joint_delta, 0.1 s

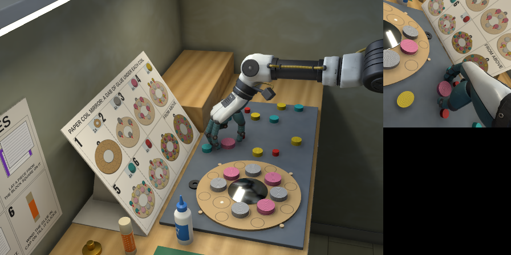R joints 20 37 63 58 -61 -43, 482 -489 28, -3 -1 -100, 93 36 -3, 52, tips 15 13 124, 24 81 126, 7 81 125, -10 40 66, -21 39 59. Torso joints 435. Base. Camera 465 486 684, 10 -84 -53, -99 -8 -7

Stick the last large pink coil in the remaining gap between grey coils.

R499499502498501500498t500502500i500498500m500498500r500500500l500500500 B500500500
